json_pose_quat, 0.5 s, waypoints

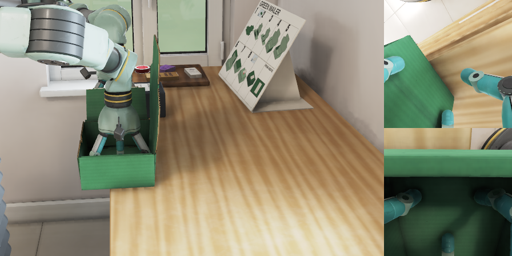R 498 -59 797, -1 0 -100, -86 51 1, 74, tips 0 -45 147, 39 22 147, -39 22 147. L 495 154 844, 0 -28 -96, 2 96 -28, 85, tips 0 27 146, 54 -36 147, -52 -30 151. Base. Camera 495 -1341 1355, 12 93 -34, 99 -13 0
{"right": {"position": [0.498, -0.059, 0.797], "rotation": [0.002, 0.495, -0.869, -0.004], "gripper": 0.074, "thumb": [0.000, -0.045, 0.147], "index": [0.039, 0.022, 0.147], "middle": [-0.039, 0.022, 0.147]}, "left": {"position": [0.495, 0.154, 0.844], "rotation": [0.001, 0.009, 0.990, -0.142], "gripper": 0.085, "thumb": [0.000, 0.027, 0.146], "index": [0.054, -0.036, 0.147], "middle": [-0.052, -0.030, 0.151]}, "base": [0.000, 0.000, 0.000]}

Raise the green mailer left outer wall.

{"right": {"position": [0.497, -0.060, 0.786], "rotation": [0.002, 0.491, -0.871, 0.000], "gripper": 0.079, "index": [0.037, 0.022, 0.148], "middle": [-0.046, 0.024, 0.148]}, "left": {"position": [0.496, 0.150, 0.872], "rotation": [0.000, 0.010, 0.985, -0.173], "gripper": 0.084, "thumb": [0.000, 0.027, 0.147], "index": [0.058, -0.027, 0.145]}, "base": [0.000, 0.000, 0.001]}
